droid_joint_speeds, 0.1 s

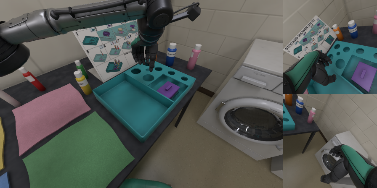R joints 78 117 -49 122 96 -65 23, 407 -461 193, 0 0 -100, 99 -17 0, 82, tips 15 -2 124, 21 95 125, 3 95 125, -13 95 121, -27 96 106. L joints 116 24 -88 100 66 -98 96, 551 19 170, 2 -5 -100, -92 -38 0, 39, tips 15 -20 125, 21 -74 126, 4 -74 125, -12 -75 121, -27 -77 109. Torso joints 169. Base. Head 6 34. Camera 183 8 390, 67 8 -73, 10 -100 -2

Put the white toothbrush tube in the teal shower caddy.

[0.00, 0.00, 0.00, 0.00, 0.00, 0.00, 0.00, 0.15, 0.000, 0.000, 0.000, 0.000, 0.000, 0.000, 0.000, 0.000, 0.000, 0.000, 0.000, 0.000, 0.000, 0.000, 0.000, 0.02, 0.27, 0.05, 0.19, 0.03, 0.01, -0.13, 0.58, -0.001, 0.013, 0.001, 0.000, -0.012, 0.000, 0.000, -0.010, 0.000, 0.000, -0.017, 0.000, 0.000, -0.009, 0.000, 0.000, 0.000, 0.000, 0.00, 0.00, 0.00]
